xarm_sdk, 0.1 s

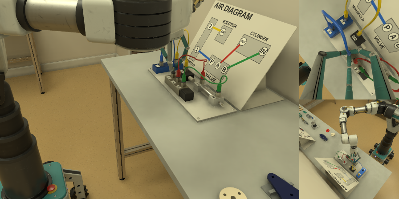R 611 -105 80, 22 23 -95, 39 -91 -13, 7, tips 0 -11 197, 10 4 198, -7 5 197. Base. Camera 161 -897 494, 35 78 -52, 91 -41 0
arm.set_servo_cartesian([611.0, -105.3, 79.7, -172.4, -17.0, 20.7])
arm.set_gripper_position(35)
arm.move_thumb(0.0, -10.5, 197.4)
arm.move_index(9.6, 4.2, 198.3)
arm.move_middle(-7.5, 4.9, 197.1)
base.move(0.0, 0.0, 0.0)

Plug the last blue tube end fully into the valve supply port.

arm.set_servo_cartesian([610.1, -105.4, 72.6, -172.3, -17.1, 20.7])
arm.set_gripper_position(104)
arm.move_thumb(1.0, 9.7, 189.4)
arm.move_index(-18.4, -15.6, 183.3)
arm.move_middle(13.5, -10.1, 187.1)
